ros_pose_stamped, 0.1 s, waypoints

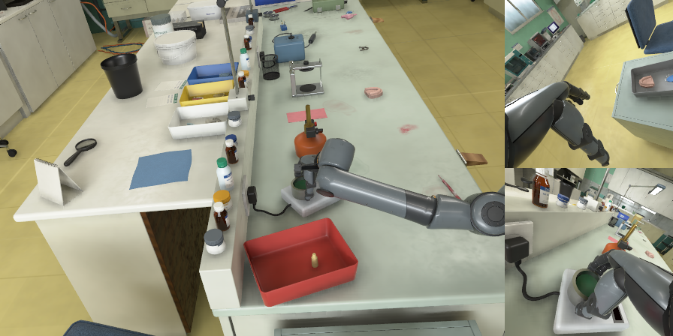R 429 -789 58, 13 -23 -96, -58 -81 12, 58, tips 16 10 124, 27 86 125, 6 84 125, -14 42 56. L 606 -12 260, 0 0 -100, -100 0 0, 96, tips 17 13 122, 29 -106 123, 6 -107 125, -18 -107 121. Camera 1103 -117 792, -50 -66 -56, -73 67 -14
right_pose: {position: {x: 0.4291, y: -0.7887, z: 0.0578}, orientation: {x: 0.946, y: -0.296, z: 0.096, w: 0.092}}
right_gripper: {position: 0.0584}
right_thumb: {thumb_x: 0.0155, thumb_y: 0.0098, thumb_z: 0.1238}
right_index: {index_x: 0.0271, index_y: 0.0856, index_z: 0.1247}
right_middle: {middle_x: 0.0056, middle_y: 0.0839, middle_z: 0.1247}
right_ring: {ring_x: -0.0135, ring_y: 0.0424, ring_z: 0.0564}
left_pose: {position: {x: 0.6060, y: -0.0125, z: 0.2596}, orientation: {x: 0.707, y: -0.707, z: 0.000, w: 0.000}}
left_gripper: {position: 0.0960}
left_thumb: {thumb_x: 0.0168, thumb_y: 0.0126, thumb_z: 0.1220}
left_index: {index_x: 0.0291, index_y: -0.1060, index_z: 0.1235}
left_middle: {middle_x: 0.0056, middle_y: -0.1069, middle_z: 0.1246}
left_ring: {ring_x: -0.0180, ring_y: -0.1070, ring_z: 0.1210}

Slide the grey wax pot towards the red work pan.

right_pose: {position: {x: 0.4324, y: -0.7853, z: 0.0567}, orientation: {x: 0.934, y: -0.331, z: 0.093, w: 0.096}}
right_gripper: {position: 0.0442}
right_thumb: {thumb_x: 0.0221, thumb_y: 0.0429, thumb_z: 0.1177}
right_index: {index_x: 0.0257, index_y: 0.0674, index_z: 0.1229}
right_middle: {middle_x: 0.0056, middle_y: 0.0659, middle_z: 0.1207}
right_ring: {ring_x: -0.0135, ring_y: 0.0430, ring_z: 0.0565}
left_pose: {position: {x: 0.6065, y: -0.0133, z: 0.2596}, orientation: {x: 0.707, y: -0.707, z: 0.000, w: 0.000}}
